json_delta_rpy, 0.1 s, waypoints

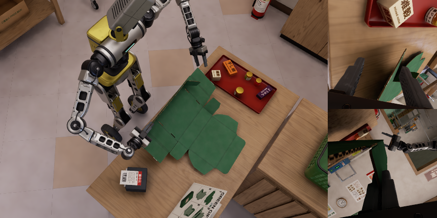R 421 -216 1005, -4 99 -13, -95 0 31, 2. L 408 338 937, 59 -26 -76, 79 0 61, 56. Base. Camera 787 -715 2448, -23 38 -90, 81 59 5

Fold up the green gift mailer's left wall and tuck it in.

{"right": {"position": {"x": -0.6, "y": -0.3, "z": -0.8}, "rotation": {"roll": 0.1, "pitch": 0.2, "yaw": -0.2}, "grip": 0.00}, "left": {"position": {"x": 9.7, "y": -30.1, "z": 0.0}, "rotation": {"roll": 0.2, "pitch": -0.2, "yaw": -0.4}, "grip": 0.47}, "base": {"forward": -0.2, "left": 0.0, "turn_left": 0.0}}
